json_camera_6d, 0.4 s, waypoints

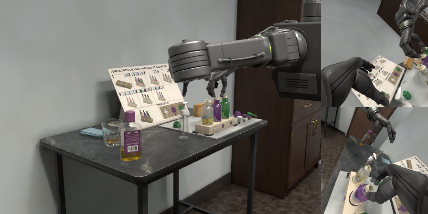R 244 -53 1426, -2 99 13, -95 2 -32, 26, tips 13 20 105, 20 58 105, 5 59 106, -8 34 55, -18 34 48. L 85 -87 1292, -7 62 78, 10 78 -62, 80, tips 13 7 104, 18 -86 105, 3 -85 106, -11 -86 103, -24 -86 87. Base. Camera 397, -1 -98 -20
{"right": {"position": [0.244, -0.053, 1.426], "rotation": [0.323, 0.135, -0.937, -0.946, 0.021, -0.323], "gripper": 0.026, "thumb": [0.013, 0.020, 0.105], "index": [0.020, 0.058, 0.105], "middle": [0.005, 0.059, 0.106], "ring": [-0.008, 0.034, 0.055], "little": [-0.018, 0.034, 0.048]}, "left": {"position": [0.085, -0.087, 1.292], "rotation": [0.993, -0.033, 0.111, 0.095, 0.781, -0.618], "gripper": 0.080, "thumb": [0.013, 0.007, 0.104], "index": [0.018, -0.086, 0.105], "middle": [0.003, -0.085, 0.106], "ring": [-0.011, -0.086, 0.103], "little": [-0.024, -0.086, 0.087]}, "base": [0.000, 0.000, 0.000]}

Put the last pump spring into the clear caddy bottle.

{"right": {"position": [0.255, -0.072, 1.448], "rotation": [0.323, 0.143, -0.936, -0.946, 0.025, -0.323], "gripper": 0.026, "thumb": [0.013, 0.020, 0.105], "index": [0.020, 0.058, 0.105], "middle": [0.006, 0.059, 0.106], "ring": [-0.008, 0.034, 0.054], "little": [-0.018, 0.033, 0.050]}, "left": {"position": [0.085, -0.087, 1.292], "rotation": [0.993, -0.033, 0.111, 0.095, 0.782, -0.616], "gripper": 0.080, "thumb": [0.013, 0.007, 0.105], "index": [0.018, -0.086, 0.105], "middle": [0.004, -0.086, 0.106], "ring": [-0.011, -0.086, 0.102], "little": [-0.023, -0.086, 0.087]}, "base": [0.000, 0.000, 0.000]}
